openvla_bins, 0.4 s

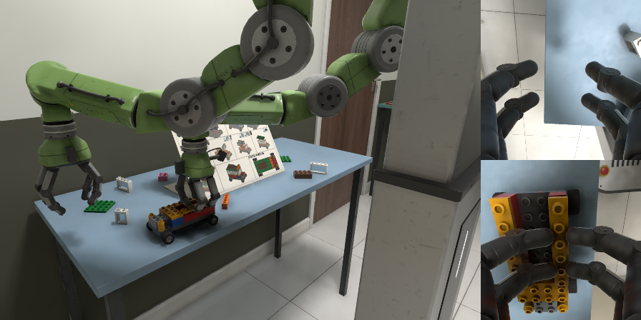R -108 121 778, 0 95 31, 66 23 -72, 10, tips 18 -13 130, 18 12 130, -18 12 130, -18 -11 130. L -372 92 684, 0 95 31, 69 -22 69, 45, tips 19 31 147, 18 -30 147, -18 -31 147, -18 30 147. Base. Camera 413, 0 -95 -31

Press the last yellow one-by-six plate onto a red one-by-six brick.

128 129 129 128 128 128 0 128 128 128 128 127 127 128 128 128 128 127 129 128 128 128 128 128 128 92 128 128 128 128 128 128 128 128 128 128 128 128 128 128 128
